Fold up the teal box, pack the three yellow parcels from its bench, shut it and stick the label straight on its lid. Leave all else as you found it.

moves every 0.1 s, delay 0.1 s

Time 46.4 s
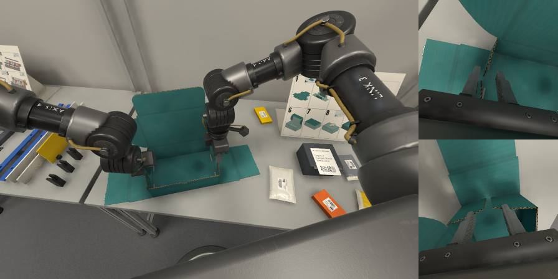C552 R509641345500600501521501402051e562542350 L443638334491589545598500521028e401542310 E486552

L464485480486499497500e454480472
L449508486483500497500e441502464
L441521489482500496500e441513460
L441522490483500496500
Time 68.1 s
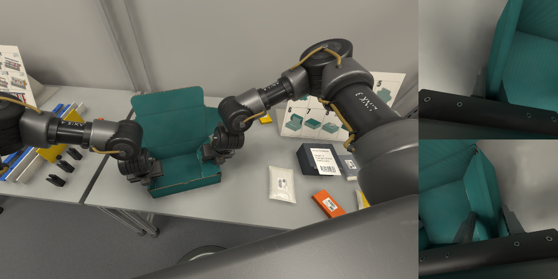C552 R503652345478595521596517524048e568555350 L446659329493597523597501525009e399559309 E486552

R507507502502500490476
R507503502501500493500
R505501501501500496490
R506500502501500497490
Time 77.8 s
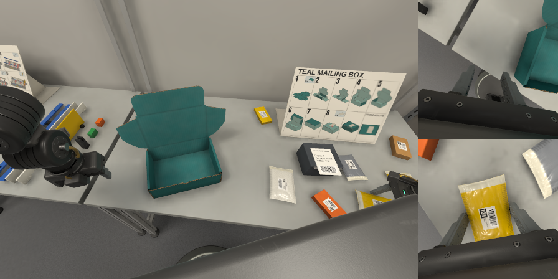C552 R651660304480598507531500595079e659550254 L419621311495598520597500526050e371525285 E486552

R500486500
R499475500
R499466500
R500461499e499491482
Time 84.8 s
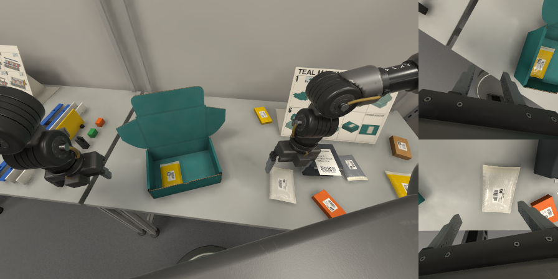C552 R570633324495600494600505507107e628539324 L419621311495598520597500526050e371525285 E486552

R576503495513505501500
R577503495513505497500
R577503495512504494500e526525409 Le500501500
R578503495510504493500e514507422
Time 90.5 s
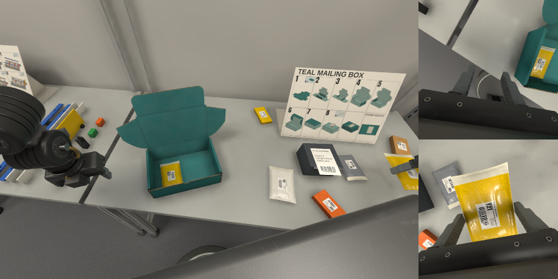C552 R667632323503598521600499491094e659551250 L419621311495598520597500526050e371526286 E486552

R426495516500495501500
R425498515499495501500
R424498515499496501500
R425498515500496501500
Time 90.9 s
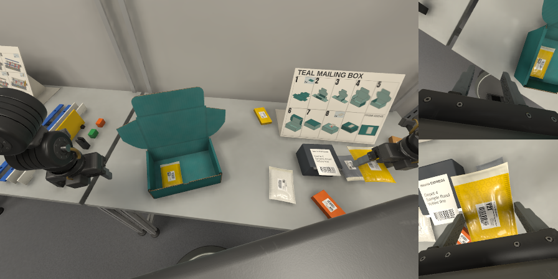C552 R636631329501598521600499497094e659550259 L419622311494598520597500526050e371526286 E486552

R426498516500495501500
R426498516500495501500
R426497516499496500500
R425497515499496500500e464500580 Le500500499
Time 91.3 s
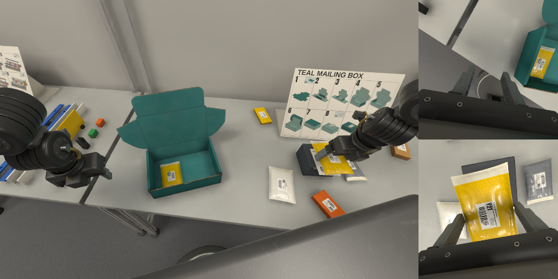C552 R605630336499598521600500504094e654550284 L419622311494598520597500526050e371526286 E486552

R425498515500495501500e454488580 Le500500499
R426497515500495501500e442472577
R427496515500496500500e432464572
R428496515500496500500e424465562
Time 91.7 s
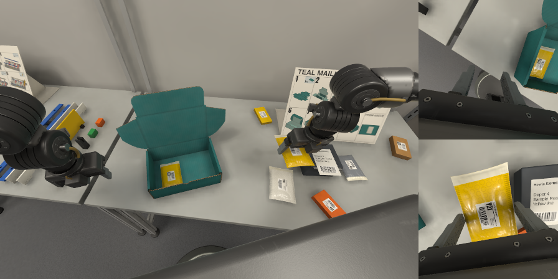C552 R573629342498598521599500510094e635545317 L419621311494598520597500526050e371526285 E486552

R427497512500496500500e423474551
R426497508500495500500e421485542
R426498501500495501500e421492532
R425499494500496501500
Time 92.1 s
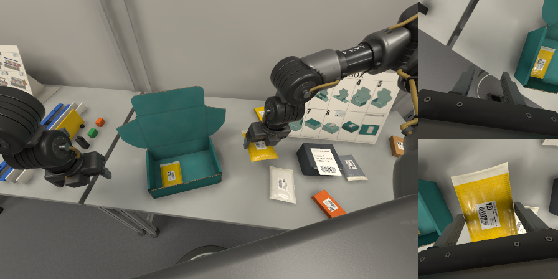C552 R543627347497598521599499516094e603534340 L419621311495598520597500526050e371526285 E486552

R425500488500496501500
R425500486500496500500e418497510
R426501485500496500500e417490501
R429506486500496501500e424496495
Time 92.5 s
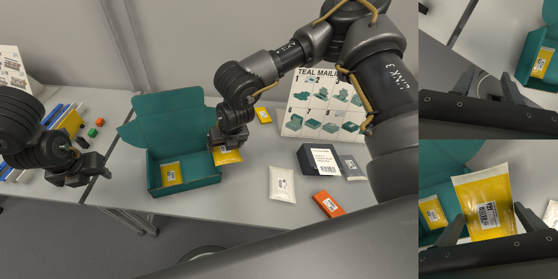C552 R512628342496598520598499521094e568532348 L419621311494598520597500526050e371526285 E486552

R442526490500497501500e439518495
R459547495500498501500e458543498
R480559500e478556501
R495559503e493551501
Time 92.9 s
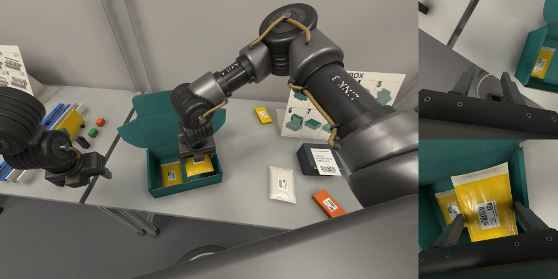C552 R490641339495598520597500525094e542539347 L419621311495598520597500526050e371526286 E486552

R502547502e498538499
R503533501501499500515e500527499
R502517500
hold
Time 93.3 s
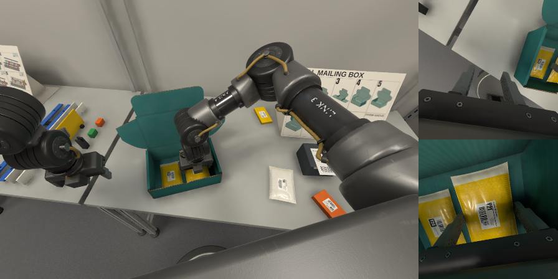C552 R489659339495598520597500526094e539556346 L419621311495598520597500526050e371526285 E486552

hold
hold
hold
hold
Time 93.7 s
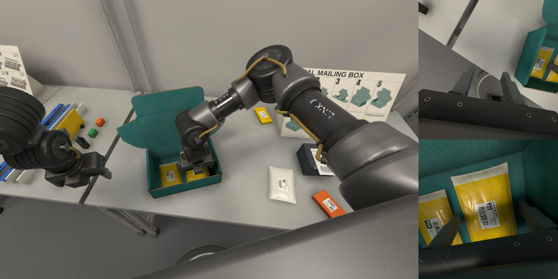C552 R489659339495598520597500526109e539557346 L419621311495598520597500526050e371526285 E486552

hold
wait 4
R499481498
R499460496
R500442494
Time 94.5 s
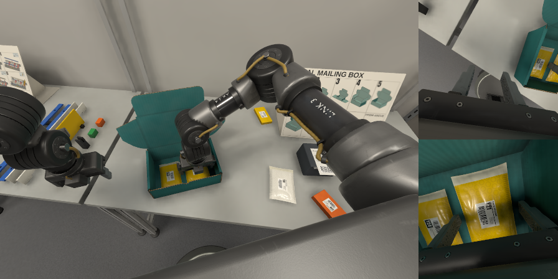C552 R489657339495598520597500526109e539555346 L419621311495598520597500526050e371526285 E486552

R507436494500501500475
R531446501500503499500e532453503
R557466509500505499500e554467505
R573484515499507499500e570483505
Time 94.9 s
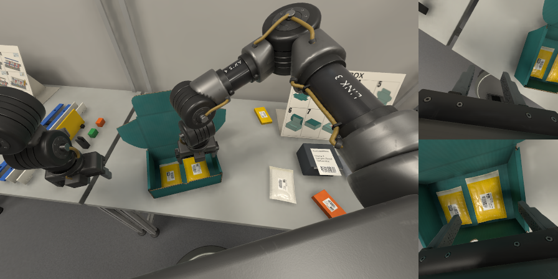C552 R494633338495598521597500524101e546536347 L419621311495598520597500526050e371526286 E486552

R579495517499507498500e577493502
R580500518500507498500e578497495
R576500521500507498500
R565501535500507498500
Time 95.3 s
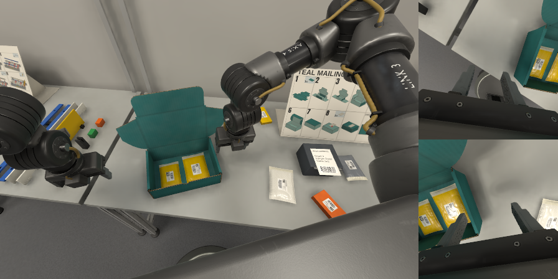C552 R525629344499598521599498515084e576532347 L419621311495598520597500526050e370526285 E486552

R554502550500507498500
R543504564500507498500
R533506572500506498500e513506496
R527508574500505499500e498507502
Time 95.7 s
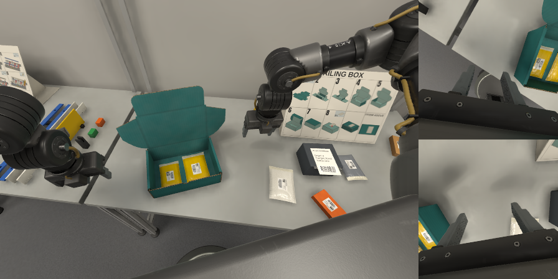C552 R549629364503598521600496505084e600534342 L419621311495598520597500526050e370526286 E486552

R525510575501504499500e487510507
R524514572e480516510
R523518569e473521512
R519517559e468521512
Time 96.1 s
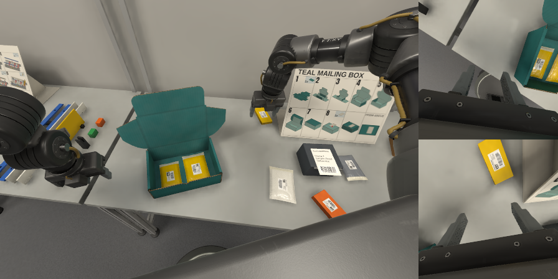C552 R561634395505598520600495499084e597539344 L419621311495598520597500526050e371526286 E486552

R513514546
R505507526
R500502509
hold
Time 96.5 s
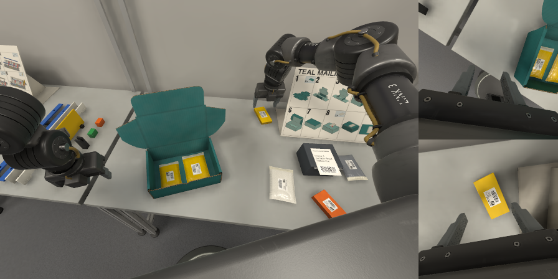C552 R567640414505598520600495499084e585546347 L419621311495598520597500526050e371526285 E486552

hold
hold
hold
hold
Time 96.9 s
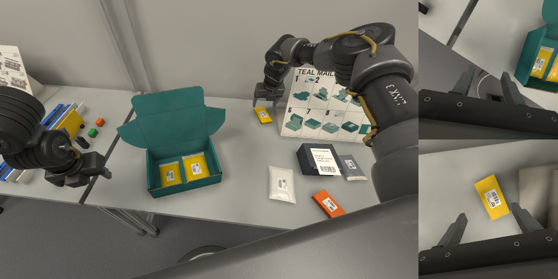C552 R567640414505598521600495499084e585547348 L419621311495598520597500526050e371526286 E486552

R498500500
hold
hold
hold
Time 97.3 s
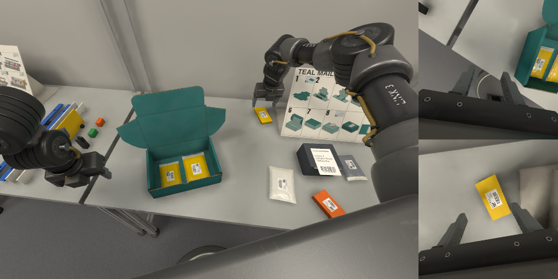C552 R567640414505598521600495499084e585547348 L419621311495598520597500526050e371526286 E486552

R504513504
R508526508
R509535508
R507537507
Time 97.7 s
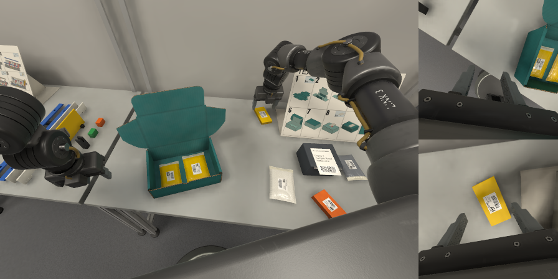C552 R569647417505598521600495499084e582551348 L419621311495598520597500526050e371526286 E486552

R504532504
R501524501501500500460
R500512500501500500460
R500504499500500500460
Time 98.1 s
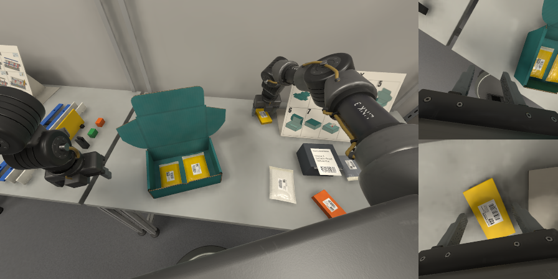C552 R570659418505598521600495499084e577562348 L419621311495598520597500526050e371526285 E486552

R500500500500500500463
R500500500
hold
hold
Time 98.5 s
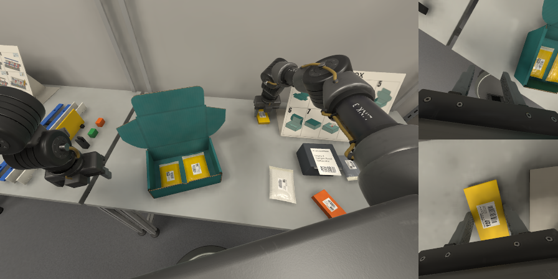C552 R570659418505598521600495499056e577563348 L419621311495598520597500526050e371526285 E486552

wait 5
R500499500
R499494500
R498486499
R495475496
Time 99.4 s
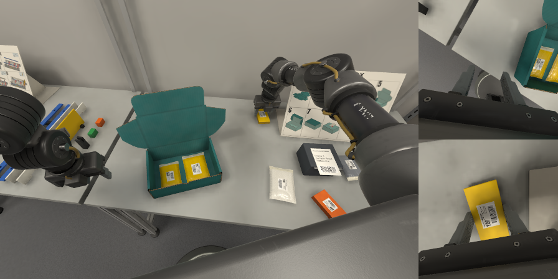C552 R570658418505598521600495499056e577563348 L419621311495598520597500526050e371526285 E486552

R493467492
R490461487
R489462484
R492476489
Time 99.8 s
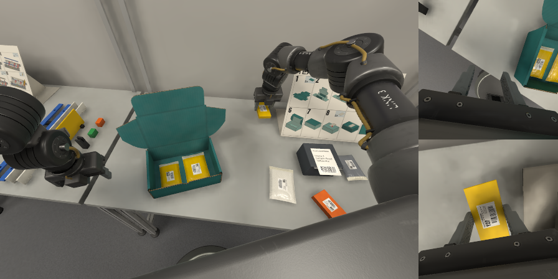C552 R566644414505598521600495499056e584552348 L419621311495598520597500526050e371526285 E486552

R496491496
hold
hold
hold
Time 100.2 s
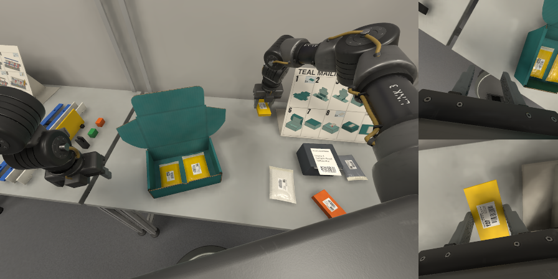C552 R565640412505598521600495499056e586547347 L419621311495598520597500526050e371526285 E486552

hold
R501499499
R501499498
R501499499
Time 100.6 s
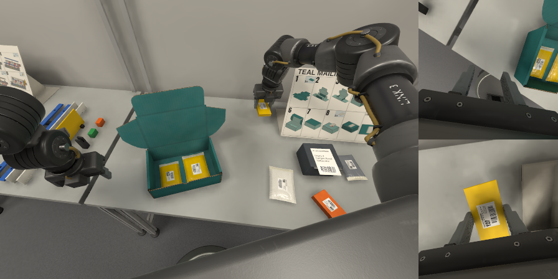C552 R565640412505598521600495499056e586547347 L419621311495598520597500526050e371526286 E486552

hold
hold
hold
R495489487500499500500e514493496 L501495506502511498490
R489479473500497500500 L502489512503522496500
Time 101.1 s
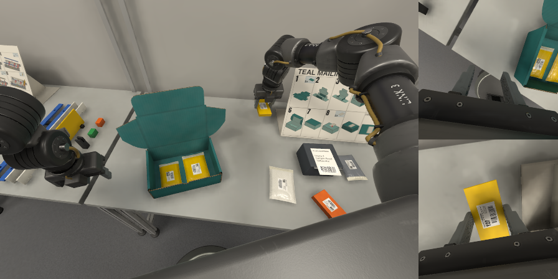C552 R565640412505598521600495499056e587546347 L419621311495598520597500526050e371526285 E486552

R479473460500496501500 L502486513504527496500
R470474450500495501500 L502487511504527496500
R467480442499494501500 L503488513504527495500
R469488438499494501500 L503488514504526495500e486503481
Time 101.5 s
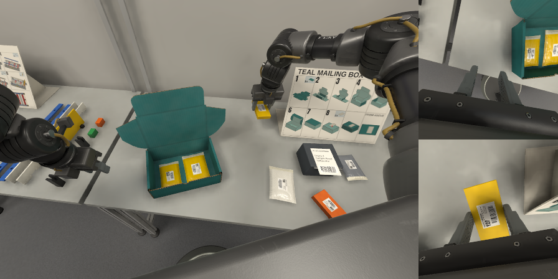C552 R557630397503598522600496504056e596539344 L420616316507597524599495491040e363527277 E486552

R476495433499494502500 L503488514504527496500e488502484
R484499430499494502500 L503488514504527496500e491503488
R485500429498494501500 L503487515504527496500e494502492
R479500433498494501500 L502486518504526496500e498499497
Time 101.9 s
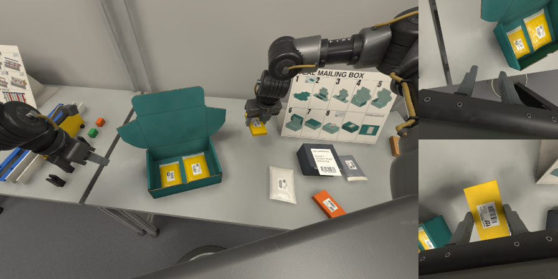C552 R547627369500598522599497513056e602537341 L422612322523595523588490453040e359529270 E486552

R462500445499495501500e459486513 L501484525504525495500e503497503
R445501460499497501500e434483517 L500482532504525495500
R434501473499498500500e421488516 L498482535504525496500
R430501481499498500500e420496510 L498484534504524496500
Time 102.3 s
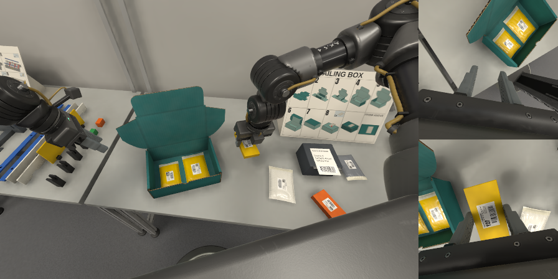C552 R532627347497598522598499520056e586532346 L422605332537591517564489424040e359528272 E486552

R430501484499497500500e425499504 L499485531503521497500
R430500484e427502498 L500486527503519497500
R431500485500498501500e432504493 L501489521503515498500
R432504486500498502500e436505488 L500492516502512498500
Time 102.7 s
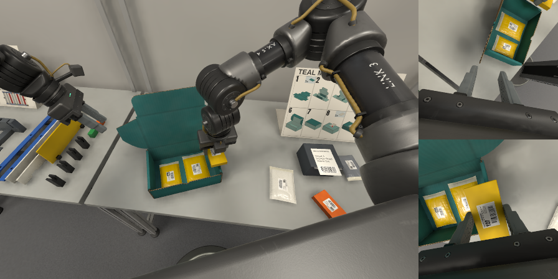C552 R503627339497598520597498523056e554531347 L422598345545589508536490407040e368524281 E486552

R442521489500498501500e445518488 L499495509501507499500
R455538493 L499498503501502500500
R475550498
R492551502
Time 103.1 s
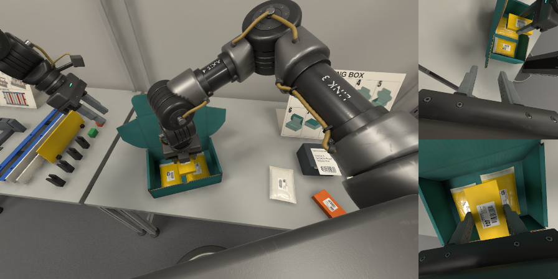C552 R479636335496598519597499525056e530539343 L421596350548588504525491404040e372522285 E486552

R501543503e500539501 Le500499500
R503531502501499501515
R502517501 L501500500
hold
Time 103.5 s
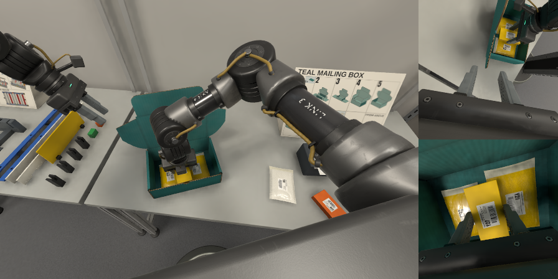C552 R476654335495598520597500526056e527554342 L421596350547588505525491404040e372522285 E486552

hold
hold
hold
hold
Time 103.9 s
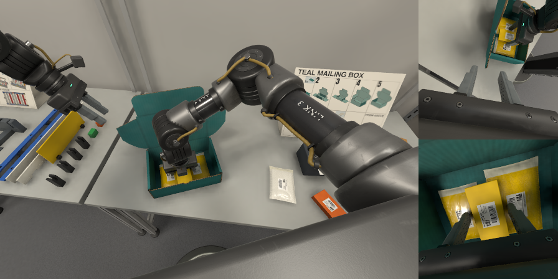C552 R476655335495598520597500526071e527555342 L421596350547588505525491404040e372522285 E486552

hold
hold
R501500500
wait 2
R500500500
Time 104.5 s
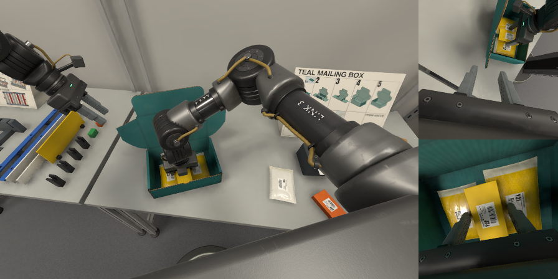C552 R477655335495598520597500526071e528555342 L421596350547588505525491404040e372522285 E486552

hold
R500497500
R500484498
R502467497
R505451497
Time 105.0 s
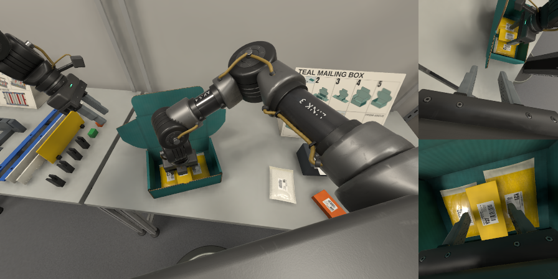C552 R477651335495598520597500526071e528554342 L421596350547588505525491404040e372522285 E486552

R511444499500499500469e513450502
R525447505500489502500e536450507
R540456512501479504500
R552467518501473505500
